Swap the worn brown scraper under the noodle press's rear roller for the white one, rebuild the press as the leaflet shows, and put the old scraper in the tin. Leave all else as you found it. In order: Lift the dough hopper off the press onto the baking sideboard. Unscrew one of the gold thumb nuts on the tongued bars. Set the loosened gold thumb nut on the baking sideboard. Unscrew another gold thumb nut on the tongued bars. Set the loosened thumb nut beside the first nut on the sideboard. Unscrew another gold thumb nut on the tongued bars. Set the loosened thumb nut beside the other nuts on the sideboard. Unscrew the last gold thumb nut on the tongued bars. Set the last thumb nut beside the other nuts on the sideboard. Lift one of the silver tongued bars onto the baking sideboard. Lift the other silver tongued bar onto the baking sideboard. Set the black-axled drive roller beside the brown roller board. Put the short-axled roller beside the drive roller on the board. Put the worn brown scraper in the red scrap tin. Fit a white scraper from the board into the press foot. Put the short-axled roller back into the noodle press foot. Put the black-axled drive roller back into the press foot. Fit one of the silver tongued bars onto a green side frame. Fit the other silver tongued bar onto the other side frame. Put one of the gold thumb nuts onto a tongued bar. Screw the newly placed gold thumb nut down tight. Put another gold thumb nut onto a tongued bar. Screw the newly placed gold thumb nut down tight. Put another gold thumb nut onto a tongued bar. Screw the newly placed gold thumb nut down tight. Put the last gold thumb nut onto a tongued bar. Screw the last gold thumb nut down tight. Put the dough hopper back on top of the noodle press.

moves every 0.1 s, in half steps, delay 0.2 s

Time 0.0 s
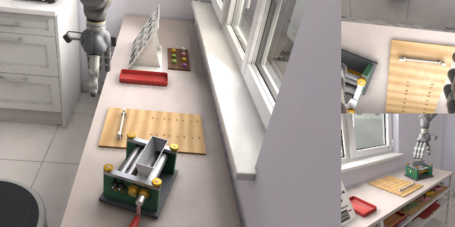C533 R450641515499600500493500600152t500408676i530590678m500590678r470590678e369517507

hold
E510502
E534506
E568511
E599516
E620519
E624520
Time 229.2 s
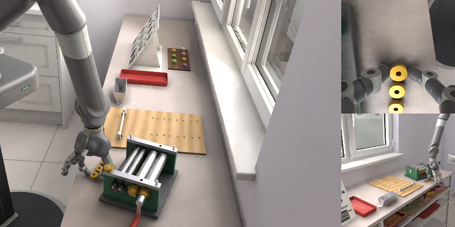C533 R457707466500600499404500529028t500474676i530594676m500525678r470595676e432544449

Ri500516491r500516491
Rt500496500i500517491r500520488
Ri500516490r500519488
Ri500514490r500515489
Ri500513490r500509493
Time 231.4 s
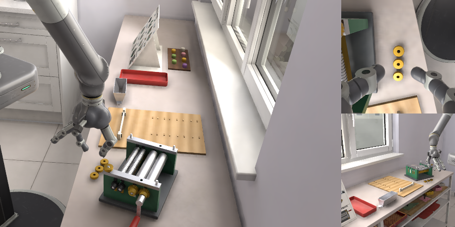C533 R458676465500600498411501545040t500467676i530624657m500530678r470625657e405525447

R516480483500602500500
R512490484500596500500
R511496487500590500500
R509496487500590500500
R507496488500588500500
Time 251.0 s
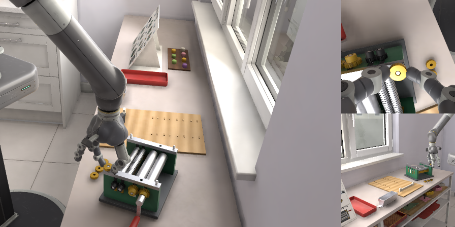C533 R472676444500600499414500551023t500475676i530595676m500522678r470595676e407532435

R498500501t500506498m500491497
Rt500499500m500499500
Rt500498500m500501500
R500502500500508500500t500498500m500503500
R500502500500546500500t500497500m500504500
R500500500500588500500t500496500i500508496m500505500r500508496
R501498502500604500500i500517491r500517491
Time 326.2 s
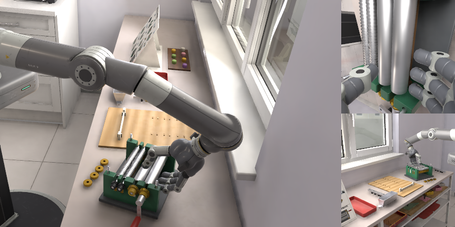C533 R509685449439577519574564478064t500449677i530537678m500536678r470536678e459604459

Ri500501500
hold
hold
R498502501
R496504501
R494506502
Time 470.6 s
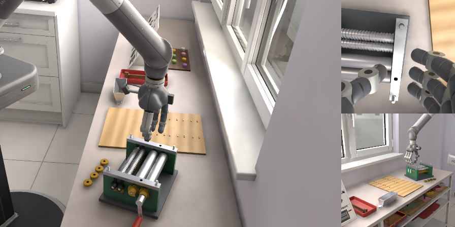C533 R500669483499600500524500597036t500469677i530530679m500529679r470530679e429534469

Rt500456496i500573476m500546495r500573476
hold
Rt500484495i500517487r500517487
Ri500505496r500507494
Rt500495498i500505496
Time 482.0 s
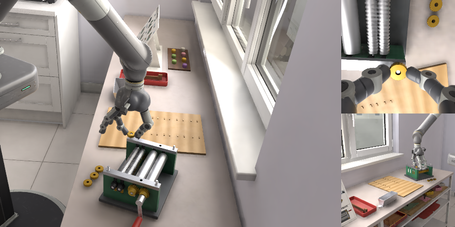C533 R485676487500600499404500529022t500476676i530594676m500522678r470595676e425535456

R498500501500606500500
R500500500501606502500
R500500500500606500500
R498500501500606500500
R498500501500606500500
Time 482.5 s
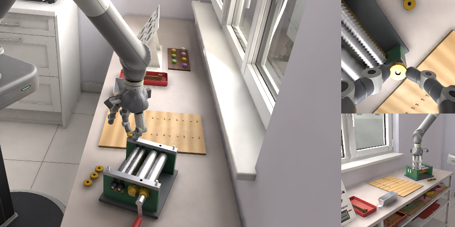C533 R485676487500600499469500595022t500476676i530594676m500522677r470595676e424531465

R500500500500606500500
R498498501500606500500
R499498502500606500500
R501500502500606500500
R500500500500606500500
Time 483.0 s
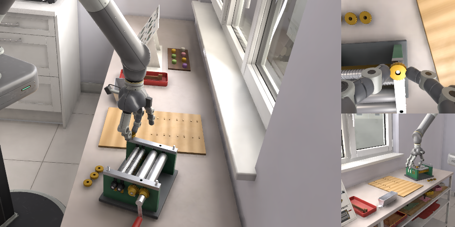C533 R484675488499600500558500582023t500476676i530594676m500522677r470595676e424530475

R500498500502606499500
R501498502502600499500
R501500502500576500500
R501500502500554500500
R501500502500564500500
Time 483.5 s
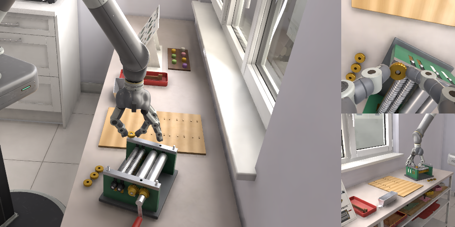C533 R485676488500600501600500497022t500476676i530594676m500522677r470595676e423529483

R501500502500586500500
R501500502500598500500
R500502500500602500500
R500502500500602500500
R501500502500600500500
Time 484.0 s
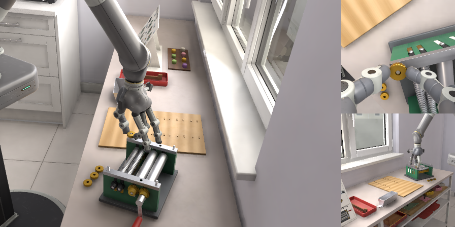C533 R485676488501600501561501421022t500476676i530594676m500522677r470595676e423529491

R501500502500600500500
R500500500500602500500
R500500500500602500500
R500500500498600501500e499512550
R500500500498600501500
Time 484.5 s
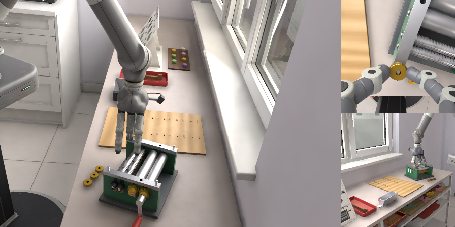C533 R486676488501600501477501403022t500476676i530594676m500522677r470595676e422531501

R500500500500602500500
R500500500500600500500
R500500500500600500500
R500502500500600500500
R500500500500594500500
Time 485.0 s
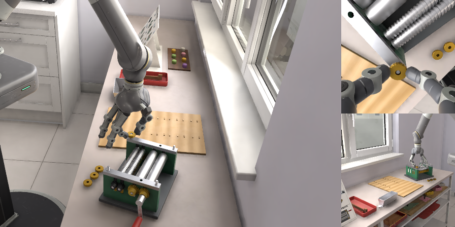C533 R486676487501600500403501474022t500476676i530594676m500522678r470595676e422535514

R500500500500558500500
hold
hold
R498502501498500501500t500507498m500490497
Rt500502499m500496499
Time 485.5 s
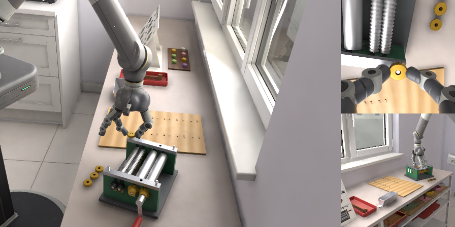C533 R485676487501600500402501519022t500476676i530594676m500522678r470595676e421538520

Rt500499500m500501500
R500502500500492500500t500498500m500502500
R500502500500454500500t500497500m500503500
R498500501501412502500t500496500m500504500
R499500498500396500500t500495500i500514493m500505500r500514493
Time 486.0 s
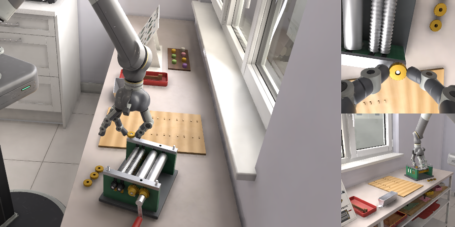C533 R485676487500600499401501512026t500474676i530594676m500524678r470595676e422537519

R500498500500394500500t500495499i500517491r500517491
R500498500500392500500t500497500i500517490r500517490
R500500500500392500500t500499500i500516489r500516489
R500500500501394502500i500514490r500514490
R500500500501394502500i500511492r500510492
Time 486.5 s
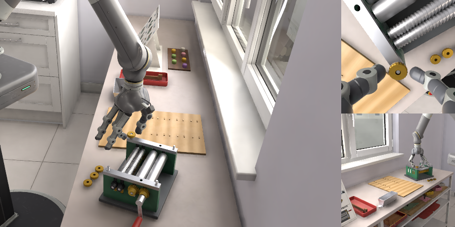C533 R486676488501600499437500422037t500468676i530611667m500529678r470612667e422532506

R500498500502394499500
R499498498502394499500i500502498r500502498
R499500498500394500500r500504496
R500500500500394500500i500502498
R500500500501394502500i500503497
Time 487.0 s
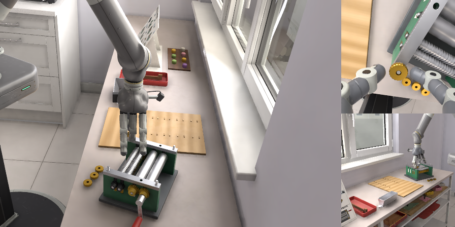C533 R485676488501600500535500406037t500468676i530623659m500529678r470621660e423530494

R500500500501394502500
R500500500500396500500r500503497
R500500500500396500500
R498498499500394500500r500504496
R499500498500394500500
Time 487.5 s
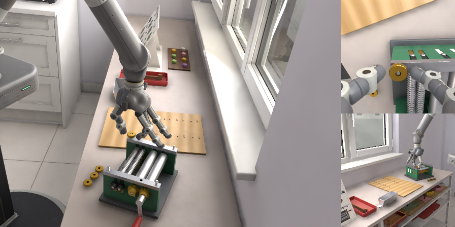C533 R485676489500600500598500482037t500468676i530622659m500529678r470621660e423529484

R500500500501394502500r500503497
R500500500501394502500
R500500500500394500500
R498500501500394500500r500503497
R500500500500394500500
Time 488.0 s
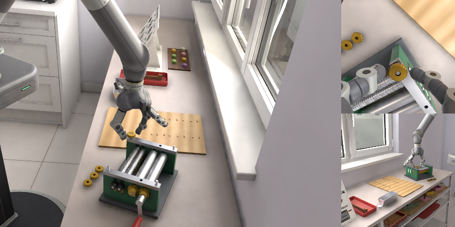C533 R484676488499600500565500576037t500468676i530622659m500529678r470620661e424530473

R501500498500394500500r500503497
R500500500500394500500r500503497
R500500500500394500500
R500500500500394500500r500506495
R500500500500394500500
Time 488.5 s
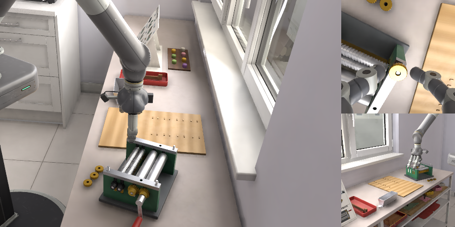C533 R484676487500600499467500594037t500468676i530622659m500529678r470618663e424532463

R500500500500394500500r500505496
R500500500500402500500r500503497
R500500500500440500500
hold
R500500500
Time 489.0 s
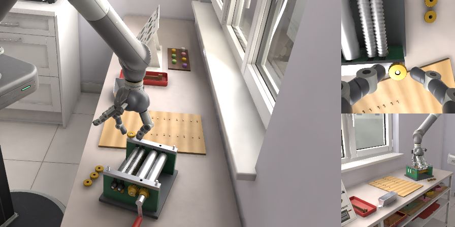C533 R485676487500600499403501524037t500468676i530622659m500529678r470624658e425535454

hold
Rt500504500i500502498m500496500
Rt500505500
Rt500505500m500496500
Rt500505500i500503497m500496500
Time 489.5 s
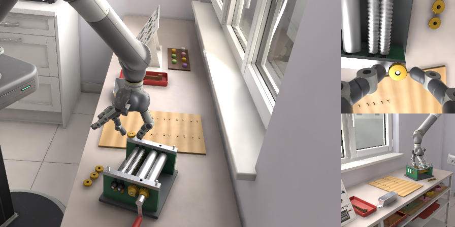C533 R485676487500600499403501524032t500471676i530622660m500526678r470624657e425535454

Rt500505500m500496500
Rt500505500m500496500
Rt500501500m500500501
Rt500504498i500503497m500494498r500498502
Rt500508497i500499501m500488496r500493506
Rt500511496i500495504m500484494
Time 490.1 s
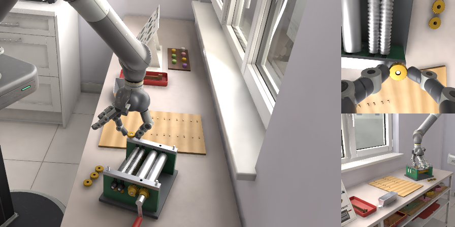C533 R485676487500600499403501524025t500475676i530621661m500523678r470624657e425535454

Ri500493506r500492506
Ri500492506m500484495r500492506
Rt500511497i500493505r500492506
Ri500495503r500492505
Rr500492505
